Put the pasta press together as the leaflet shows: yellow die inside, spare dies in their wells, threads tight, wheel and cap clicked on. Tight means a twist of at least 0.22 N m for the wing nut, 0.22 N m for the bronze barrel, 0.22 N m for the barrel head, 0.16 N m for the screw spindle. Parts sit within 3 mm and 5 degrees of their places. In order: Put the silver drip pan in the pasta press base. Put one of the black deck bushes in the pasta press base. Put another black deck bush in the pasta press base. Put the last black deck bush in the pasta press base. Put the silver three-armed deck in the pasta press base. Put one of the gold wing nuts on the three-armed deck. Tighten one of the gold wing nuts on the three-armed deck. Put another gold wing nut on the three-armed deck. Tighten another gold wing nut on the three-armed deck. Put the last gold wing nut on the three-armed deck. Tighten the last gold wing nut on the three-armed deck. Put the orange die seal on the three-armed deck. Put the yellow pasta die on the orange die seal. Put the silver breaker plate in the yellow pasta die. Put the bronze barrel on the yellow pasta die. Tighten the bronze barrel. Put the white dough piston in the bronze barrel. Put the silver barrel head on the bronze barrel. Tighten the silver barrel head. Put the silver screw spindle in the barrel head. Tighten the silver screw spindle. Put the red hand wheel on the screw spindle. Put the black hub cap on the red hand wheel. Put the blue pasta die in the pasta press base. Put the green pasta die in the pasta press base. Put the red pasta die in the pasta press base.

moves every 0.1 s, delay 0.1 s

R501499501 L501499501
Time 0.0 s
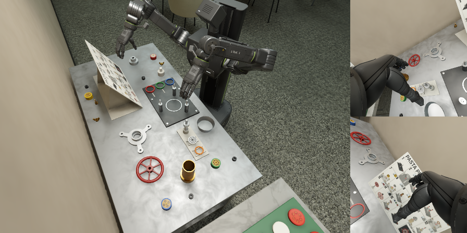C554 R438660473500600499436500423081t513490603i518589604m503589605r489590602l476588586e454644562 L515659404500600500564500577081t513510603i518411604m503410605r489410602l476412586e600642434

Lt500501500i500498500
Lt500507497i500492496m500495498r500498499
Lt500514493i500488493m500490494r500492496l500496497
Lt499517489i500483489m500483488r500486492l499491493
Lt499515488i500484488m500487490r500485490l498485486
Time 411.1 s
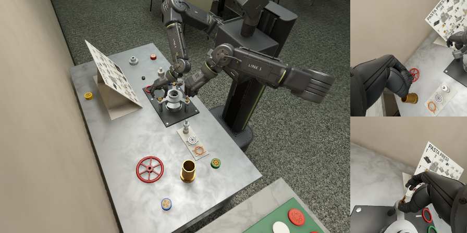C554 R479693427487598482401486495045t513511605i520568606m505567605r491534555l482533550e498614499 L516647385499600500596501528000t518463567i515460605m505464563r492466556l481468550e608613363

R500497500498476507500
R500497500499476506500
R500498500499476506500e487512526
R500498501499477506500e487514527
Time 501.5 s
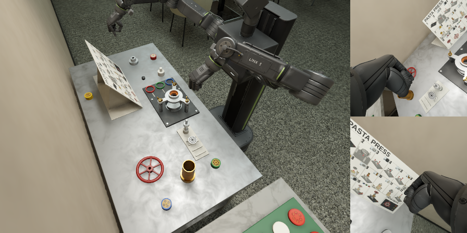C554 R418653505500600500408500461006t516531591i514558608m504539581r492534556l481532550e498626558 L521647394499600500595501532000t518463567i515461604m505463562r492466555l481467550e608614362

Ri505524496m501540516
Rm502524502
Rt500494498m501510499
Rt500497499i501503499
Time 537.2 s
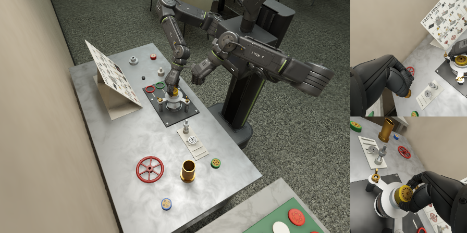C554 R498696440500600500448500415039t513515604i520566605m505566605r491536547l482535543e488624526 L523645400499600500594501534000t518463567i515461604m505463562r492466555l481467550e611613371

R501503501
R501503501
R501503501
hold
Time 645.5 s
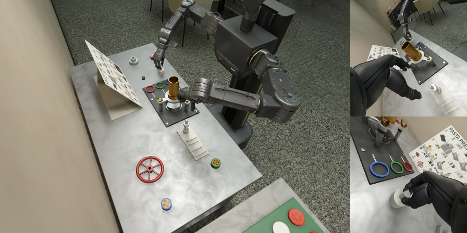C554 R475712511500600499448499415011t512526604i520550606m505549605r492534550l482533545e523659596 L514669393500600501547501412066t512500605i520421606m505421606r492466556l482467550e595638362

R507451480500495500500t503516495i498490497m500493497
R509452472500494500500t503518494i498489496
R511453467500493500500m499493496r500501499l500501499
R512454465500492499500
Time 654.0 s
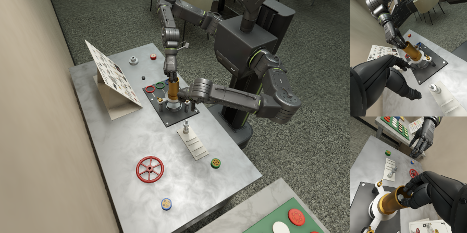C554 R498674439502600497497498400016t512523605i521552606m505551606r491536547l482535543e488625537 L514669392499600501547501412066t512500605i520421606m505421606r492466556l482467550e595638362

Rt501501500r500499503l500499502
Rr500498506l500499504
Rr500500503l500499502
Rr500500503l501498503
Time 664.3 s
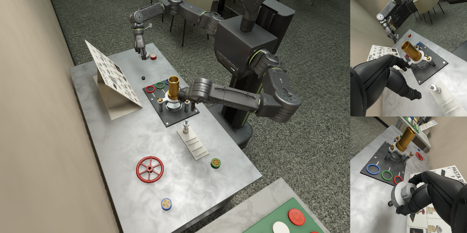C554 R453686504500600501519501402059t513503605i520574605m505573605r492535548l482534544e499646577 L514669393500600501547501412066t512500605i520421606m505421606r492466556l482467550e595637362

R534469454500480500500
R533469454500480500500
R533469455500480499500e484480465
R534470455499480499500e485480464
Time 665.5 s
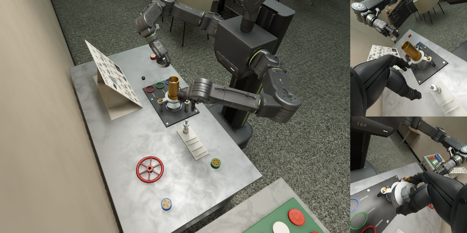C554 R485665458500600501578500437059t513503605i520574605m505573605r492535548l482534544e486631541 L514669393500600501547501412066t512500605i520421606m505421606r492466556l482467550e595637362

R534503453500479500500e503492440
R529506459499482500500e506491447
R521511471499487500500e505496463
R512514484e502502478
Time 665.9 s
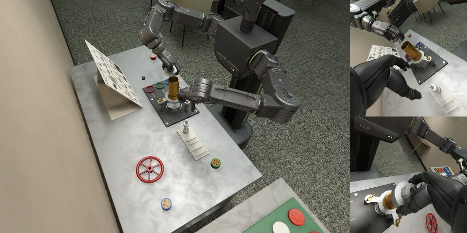C554 R495666443500600502590500457059t513503605i520574605m505573605r492535548l482534544e486629522 L514669392499600501547501412066t512500605i520421606m505421606r492466556l482467550e595637362

R505512494e500504490
hold
R501502501
hold
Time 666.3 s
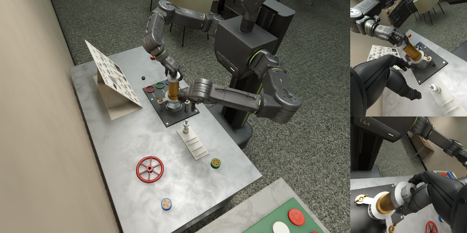C554 R498670438500600501593500463059t513503605i520574605m505573605r492535548l482534544e487629517 L514669392499600501547501412066t512500605i520421606m505421606r492466556l482467550e595637362

hold
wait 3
R500499503
hold
hold
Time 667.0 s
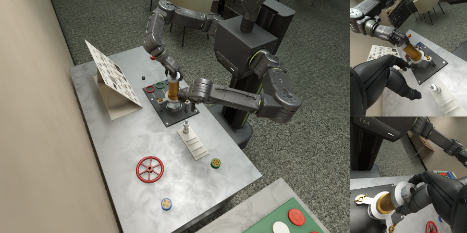C554 R498671438500600501593500463059t513503605i520574605m505573605r492535548l482534544e486629517 L514669392499600501547501412066t512500605i520421606m505421606r492466556l482467550e595637362

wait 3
R500500501
R500500501501499501500
R500501501
R501501500
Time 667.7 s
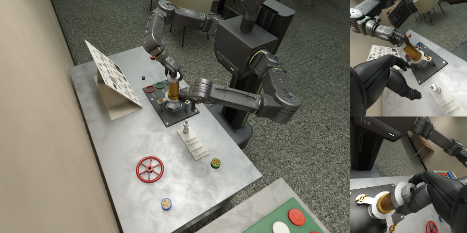C554 R498671439500600501593500463059t513503605i520574605m505573605r492535548l482534544e486629517 L514669392499600501547501412066t512500605i520421606m505421606r492466556l482467550e595637362

R501502500
R501502501
R501502501
R501502501
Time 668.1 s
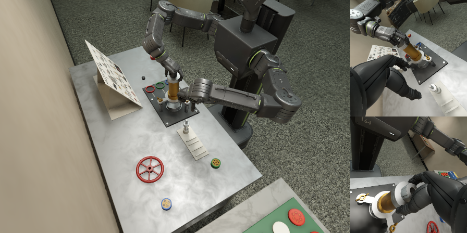C554 R498672438499600502593501464059t513503605i520574605m505573605r492535548l482534544e486629516 L514669392499600501547501412066t512500605i520421606m505421606r492466556l482467550e595637362

R500502501
R500502502
R500502502
R501503502
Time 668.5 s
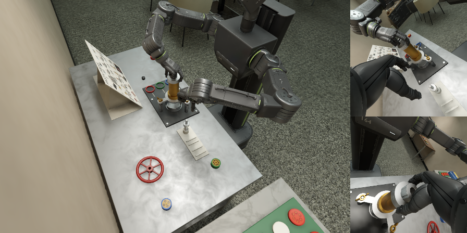C554 R497673438500600502593501464059t513503605i520574605m505573605r492535548l482534544e486630516 L514669392499600501547501412066t512500605i520421606m505421606r492466556l482467550e595637362

R500503502
R500504502
R500499501
hold
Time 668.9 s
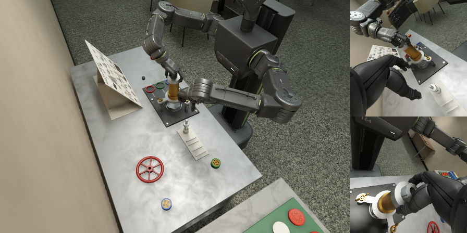C554 R498673438500600502593501464059t513503605i520574605m505573605r492535548l482534544e486630517 L514669392499600501547501412066t512500605i520421606m505421606r492466556l482467550e595637362

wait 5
R500500502t501524498i499490500m500490498r500501499l500501499
hold
hold
R501500502
hold
hold
R501500501
hold
hold
hold
hold
R501500501500501500500
R501500501500505500500
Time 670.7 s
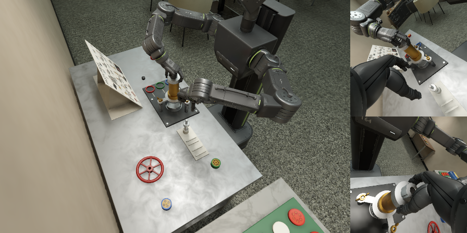C554 R498673438500600502593501464059t513504605i520575605m505574605r492536547l482535543e486630517 L514669392499600501547501412066t512500605i520421606m505421606r492466556l482467550e595637362

R501500501500509500500
R501500501500515500500
R501500501500520500500
R501500501500523500500
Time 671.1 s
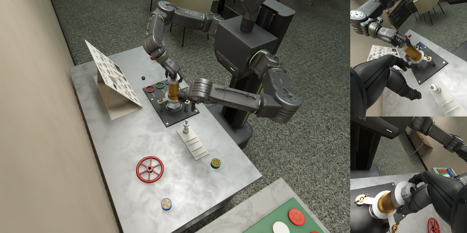C554 R498673438500600502590501457059t513503605i520575605m505574605r492536547l482535543e486630518 L514669392499600501547501412066t512500605i520421606m505421606r492466556l482467550e595637362

R501500501500524500500
R501499501500524501500
R501499501500525500500
R501500501500525500500
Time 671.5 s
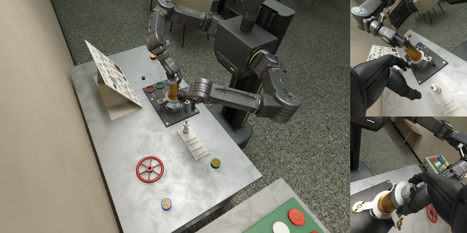C554 R498673438500600502576501435059t512503605i520575605m505574605r492536547l482535543e486628524 L514669392499600501547501412066t512500605i520421606m505421606r492466556l482467550e595637362

R501500501500525500500
R501499501500525500500
R502499501500525501500
R502500501500525501500t504524498
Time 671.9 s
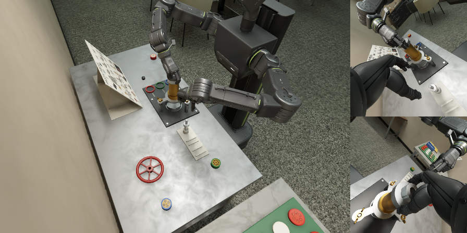C554 R497673439501600502556501417059t512503605i520575605m505574605r492536547l482535543e487625529 L514669393499600501547501412066t512500605i520421606m505421606r492466556l482467550e595637362

R502500501500525500500
R502500500500524500500
R502499500500524500500
R502499500500524500500
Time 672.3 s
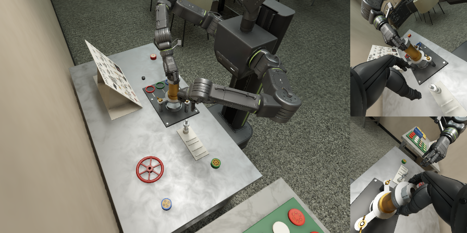C554 R497673439502600502531501405059t512503605i520574605m505573605r492536547l482535543e489620533 L514669393500600501547501412066t512500605i520421606m505421606r492466556l482467550e595637362

R502499500500524501500
R502500500500521501500
R502500500500516501500
R502500500500510500500t505525498
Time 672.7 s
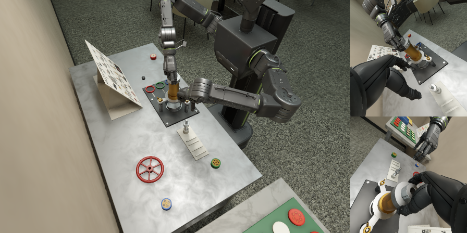C554 R497673439502600501504501400059t511503605i520574605m505573605r492536547l482535543e495611534 L514669393500600501547501412066t512500605i520421606m505421606r492466556l482467550e595637362

hold
hold
hold
hold
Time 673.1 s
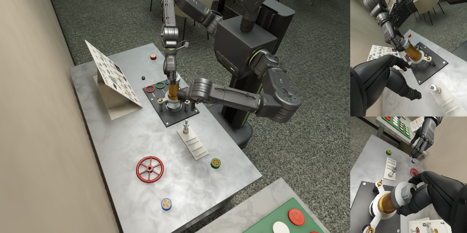C554 R497673439502600501497501400059t512503605i520574605m505573605r492536547l482535543e496610533 L514669393500600501547501412066t512500605i520421606m505421606r492466556l482467550e595637362

R502500500500501501500
R502500500500504500500t506525498m500490499
R502500500501509500500
R502500500501514500500
R502499500501519501500
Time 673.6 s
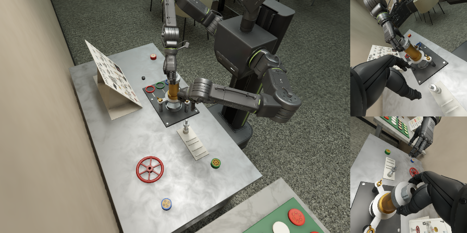C554 R497673439502600500494501400059t512503605i519574605m505573605r492536547l482535543e496608533 L514669393500600501547501412066t512500605i520421606m505421606r492466556l482467550e595637362

R502499500500522501500
R502500500500524501500
R502500500500525500500
R502499500500525500500
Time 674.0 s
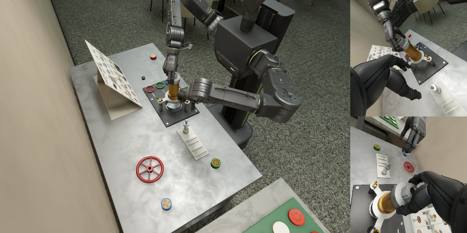C554 R497673439502600500472501404059t513503605i519574605m505573605r492536547l482535543e503600530 L514669393500600501547501412066t512500605i520421606m505421606r492466556l482467550e595637362

R502499500500525501500
R502500499501525501500
R502500499501525501500
R502500499500525501500
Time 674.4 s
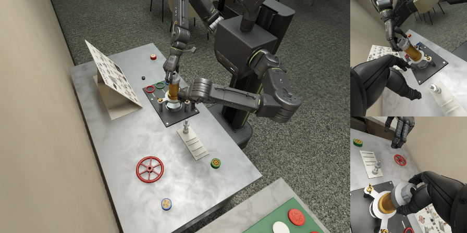C554 R497674439502600500445501417059t513503605i519574605m505573605r492536547l482535543e515590522 L514669393500600501547501412066t512500605i520421606m505421606r492466556l482467550e595637362

R501499499500525501500
R501499499500525501500
R501500499500525500500
R501500499500524500500
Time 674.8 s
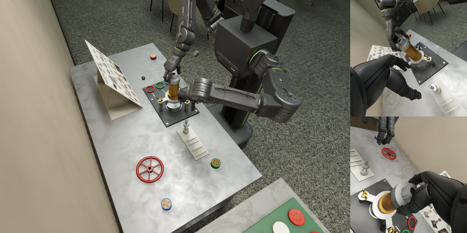C554 R497673439502600499427501432059t512503605i519574605m505573605r492536547l482535543e521587517 L514669393500600501547501412066t512500605i520421606m505421606r492466556l482467550e595637362

R501500498500524500500
R501499498500524501500
R501499498501525501500
R501500498500525501500
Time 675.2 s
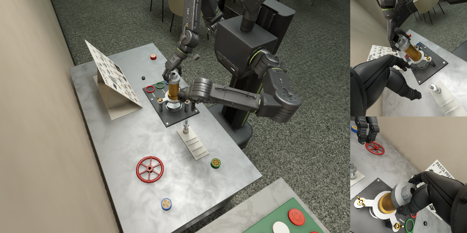C554 R497674439501600498410501456059t512503605i519574605m505573605r492536547l482535543e528585510 L514669393499600501547501412066t512500605i520421606m505421606r492466556l482467550e595637362

R501500498500525500500
R501500498500525500500
R501499498500525500500
R501499498500525500500
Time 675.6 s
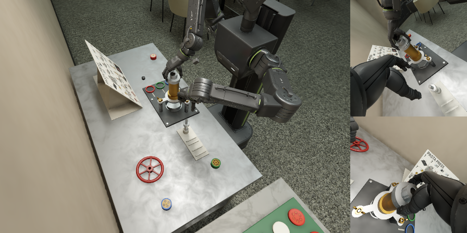C554 R498674439501600498402500479059t512503605i519574605m505573605r492536547l482535543e530586506 L514669393499600501547501412066t512500605i520421606m505421606r492466556l482467550e595637362

R501500498500524501500
R501500498500523501500
R500500498500520500500
R500500498500516500500
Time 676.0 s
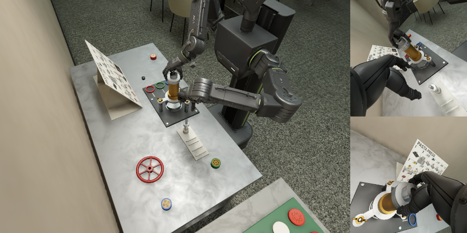C554 R498674439500600498400500508059t511503605i519574605m505573605r492536547l482535543e534587499 L514669393499600501547501412066t512500605i520421606m505421606r492466556l482467550e595637362

R500500498500510500500
Rt508525498m500490499
hold
hold
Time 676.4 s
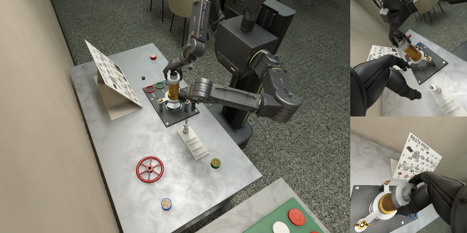C554 R498674439500600498402500519059t511503605i519574605m504574605r492536547l482535543e534588497 L514669393499600501547501412066t512500605i520421606m505421606r492466556l482467550e595637362

R500499500
hold
hold
hold
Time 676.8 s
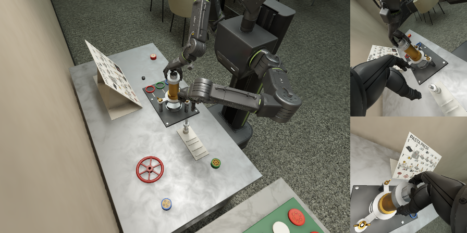C554 R498674439500600498402500520059t512503605i519574605m504573605r492536547l482535543e534587497 L514669393499600501547501412066t512500605i520421606m505421606r492466556l482467550e595637362

R500500500t506520499i499492500m501492499
Rt502508500i500497500m500497500
Rt500499500i500501500m500501500
hold
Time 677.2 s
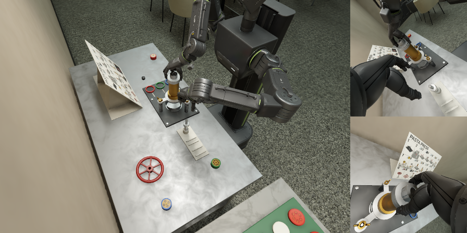C554 R498674439500600498402500520059t513502605i519575605m504573605r492536547l482535543e534587497 L514669392499600501547501412066t512500605i520421606m505421606r492466556l482467550e595637362

Rt500499500i500502500m500502500
Rt501499500i500503500m500503500
Rt501496500i500506500m500507500r500500501l500500501
Rt501489498i501510500m501512500r500500503l500500502
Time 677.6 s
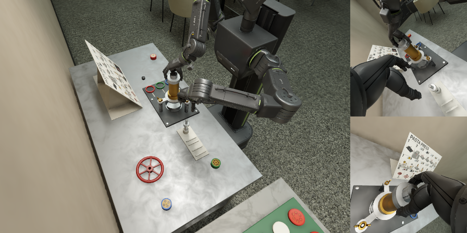C554 R498674439500600498402500520064t512500605i519577605m504576605r492536547l482535543e534587497 L514669392499600501547501412066t512500605i520421606m505421606r492466556l482467550e595637362

Rt500491499r500499503l500499503
Rt500496499i501505499r500498505l501498505
Rm501502500r500499505l500499503
Rl500500503
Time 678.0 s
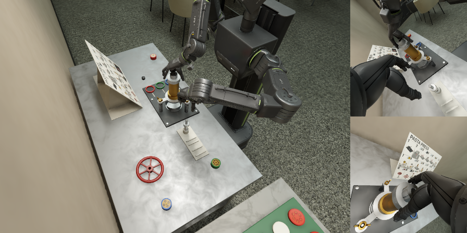C554 R498674439500600498402500520081t512490603i520587605m505587605r492535550l482534546e534587497 L514669392499600501547501412066t512500605i520421606m505421606r492466556l482467550e595637362

R500500500r500500504l500500501
R500501497r500500504l501499502
R500501495500499500500r500500504e491505496
R500501494500492500500r500500505l500500501e480506504
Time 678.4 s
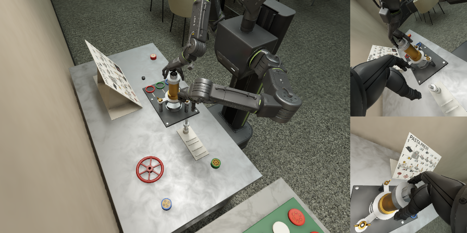C554 R498673439499600498402500520081t512492603i520584606m505588605r492534554l482533549e534588497 L514669393499600501547501412066t512500605i520421606m505421606r492466556l482467550e595637362

R499502495500482500500e467507516
R499502495500467500500e451511532
R499503496501454500500e435521546
R499503496500445500500e432527553
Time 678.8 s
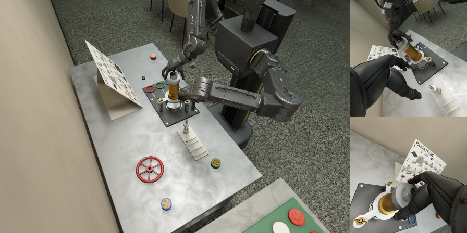C554 R498673439499600498400499492081t512492603i520584606m505588605r492533556l482533550e521590506 L514669393499600501547501412066t512500605i520421606m505421606r492466556l482467550e595637362

R500502496500441500500e441529554
R501502496500439500500e453528551
R503502497500439500500e462530547
R503502498500438500500r500501503e465533542
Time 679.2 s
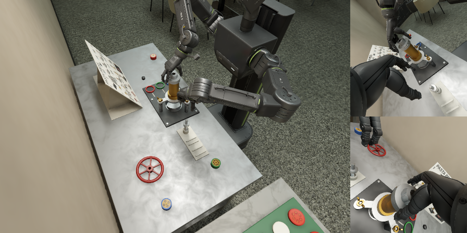C554 R497673438501600499425500434081t512492603i520584606m505588605r492533555l482533550e505598522 L514669393499600501547501412066t512500605i520421606m505421606r492466556l482467550e595637362

R503503499499439501500
R502503499499439501500
R501503499499439501500
R501502499499439500500
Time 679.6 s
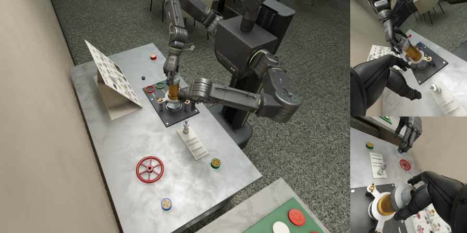C554 R498673438500600500481500402081t512492603i520584606m505588605r492534555l482533550e495611533 L514669393499600501547501412066t512500605i520421606m505421606r492466556l482467550e595637362

R500502500499439500500
R500502500499439499500e475555488
R501501501499439499500e482547477
R501499501499438499500r500500499e488535467
